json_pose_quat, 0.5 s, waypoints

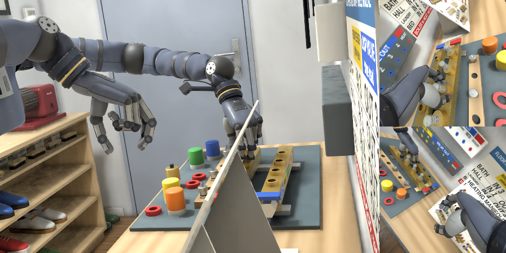R 457 -220 214, 0 1 -100, 98 20 0, 40, tips 15 19 124, 24 74 125, 7 74 125, -10 40 66, -22 39 59. L 637 90 80, -1 1 -100, -44 90 1, 24, tips 17 -27 124, 24 -66 125, 6 -67 125, -10 -42 56, -22 -42 51. Base. Camera 688 -990 399, -15 97 -21, 98 12 -14
{"right": {"position": [0.457, -0.220, 0.214], "rotation": [0.001, -0.631, -0.776, -0.004], "gripper": 0.040, "thumb": [0.015, 0.019, 0.124], "index": [0.024, 0.074, 0.125], "middle": [0.007, 0.074, 0.125], "ring": [-0.010, 0.040, 0.066], "little": [-0.022, 0.039, 0.059]}, "left": {"position": [0.637, 0.090, 0.080], "rotation": [0.002, 0.227, -0.974, -0.006], "gripper": 0.024, "thumb": [0.017, -0.027, 0.124], "index": [0.024, -0.066, 0.125], "middle": [0.006, -0.067, 0.125], "ring": [-0.010, -0.042, 0.056], "little": [-0.022, -0.042, 0.051]}, "base": [0.000, 0.000, 0.000]}

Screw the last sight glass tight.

{"right": {"position": [0.458, -0.220, 0.214], "gripper": 0.041, "thumb": [0.014, 0.019, 0.123], "index": [0.024, 0.075, 0.125], "middle": [0.007, 0.074, 0.124], "ring": [-0.010, 0.041, 0.066], "little": [-0.021, 0.039, 0.059]}, "left": {"position": [0.640, 0.090, 0.080], "rotation": [0.000, -0.102, -0.995, -0.002], "gripper": 0.010, "thumb": [0.013, -0.041, 0.120], "index": [0.023, -0.063, 0.124], "middle": [0.006, -0.062, 0.122], "ring": [-0.011, -0.043, 0.056]}}
